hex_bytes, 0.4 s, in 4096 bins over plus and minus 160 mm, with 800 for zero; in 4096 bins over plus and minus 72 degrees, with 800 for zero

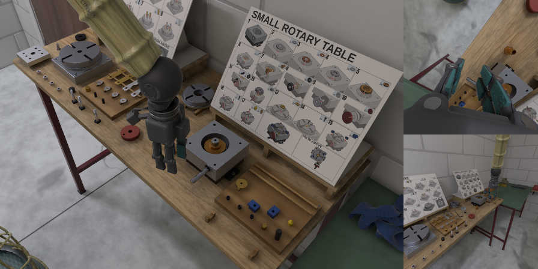R -71 659 569, 3 100 1, 40 -2 91, 38. Base. Camera 1650, 0 71 70, 100 0 0

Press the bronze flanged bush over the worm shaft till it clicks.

8938157D880A81B9D6A86800800800
